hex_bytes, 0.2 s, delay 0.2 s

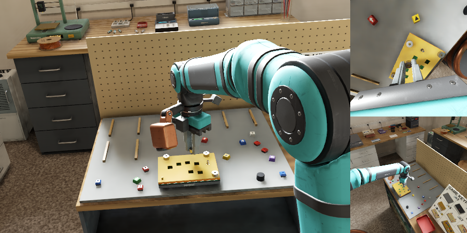R 12 595 876, 0 100 0, 67 0 -74, 17. Base. Camera 1412, -3 49 87, 100 6 0

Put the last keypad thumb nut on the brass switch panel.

71A7E68007FD803647E10800800800
